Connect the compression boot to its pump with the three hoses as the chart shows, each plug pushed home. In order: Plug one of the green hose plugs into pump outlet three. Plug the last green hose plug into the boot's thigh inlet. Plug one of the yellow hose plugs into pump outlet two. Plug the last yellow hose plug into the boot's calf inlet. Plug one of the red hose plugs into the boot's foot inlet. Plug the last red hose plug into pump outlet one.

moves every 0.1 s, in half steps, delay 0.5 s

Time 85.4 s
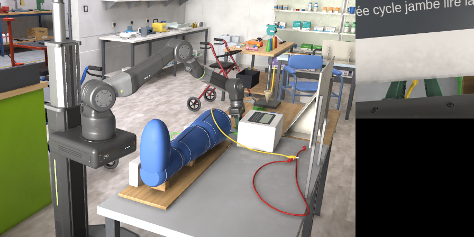C519 R582680731516598493460500408025e498575705

R497392492500498500500
R515390476500496502500
R533400457500496502500
R552428431500494500500
R562456412500494500500
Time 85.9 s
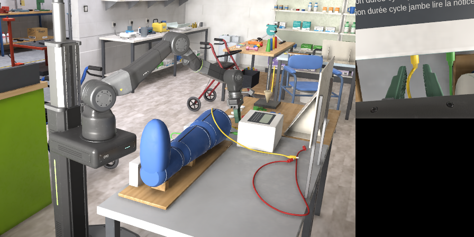C519 R578663733516598493460500408025e492564704

R565476405500494500500
R560488412
R546494433500496500500
R531494457
R514496479
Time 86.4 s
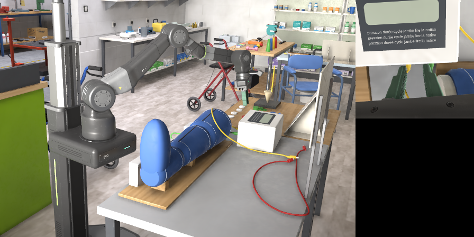C519 R587641721516598494464500407025e492557696

R503496494
hold
hold
hold
hold
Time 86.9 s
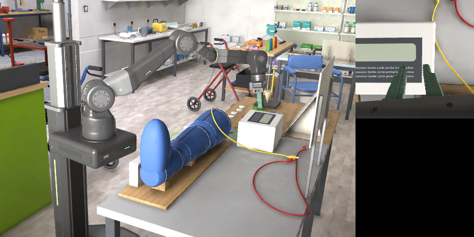C519 R600639703516599495468500405025e502563686

R496498500
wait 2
R496498500
hold
R496498498 B500501500
B500502500
R494496495 B500502500
R494496495 B500503500
R493496493 B499503500
R495498493 B499504500
